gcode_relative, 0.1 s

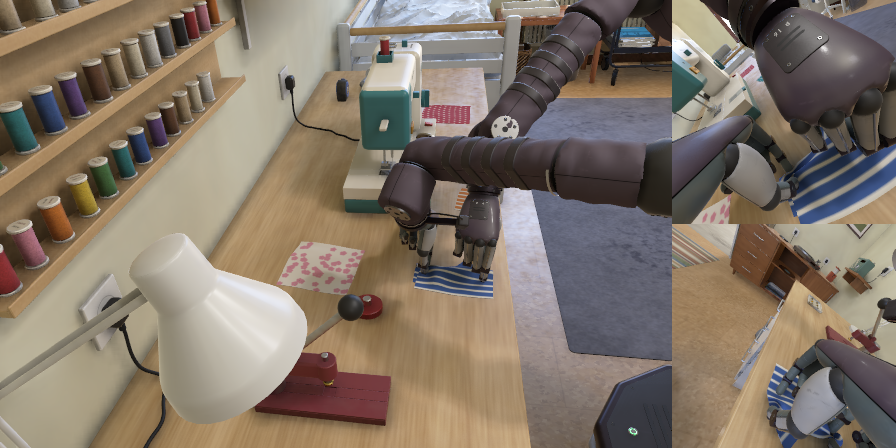R 601 4 15, 0 0 -100, 13 99 0, 7, tips 15 24 140, 15 56 141, 7 35 80, -9 32 70, -22 32 63. L 712 -9 15, 0 0 -100, 12 99 0, 0, tips 15 -31 140, 15 -53 141, 7 -35 80, -9 -32 70, -22 -32 62. Camera 677 841 674, 20 -81 -55, -98 -19 -8

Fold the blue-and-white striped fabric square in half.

T1 G91 G1 X0.0 Y0.0 Z0.0 A0.0 B0.0 C0.0 S0.0
T1 M100 (thumb) 0.2 1.6 -0.7
T1 M100 (index) 0.0 -1.8 0.1
T2 G91 G1 X0.0 Y0.0 Z0.0 A0.0 B0.0 C0.0 S0.5
T2 M100 (thumb) -0.1 -1.7 0.0
T2 M100 (index) 0.0 2.8 0.1
